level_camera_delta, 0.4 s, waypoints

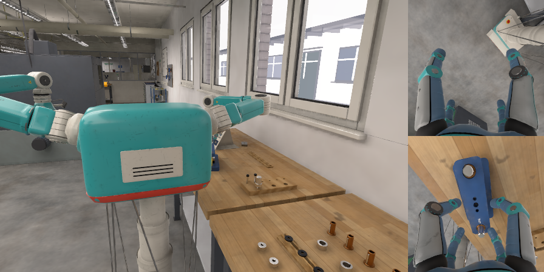R 38 366 1319, 0 100 0, 56 0 -83, 71, tips 0 -43 123, 41 0 123, 0 42 123, -41 0 123. L -666 251 979, 0 100 0, 96 0 30, 126, tips 0 73 123, 73 0 123, 0 -73 123, -73 0 123. Base. Camera 529, 0 26 97, 100 -1 0

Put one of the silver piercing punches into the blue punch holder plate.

R500497500500502500468t500515500i480500500m500481500r519500500 L500500500 B500500500
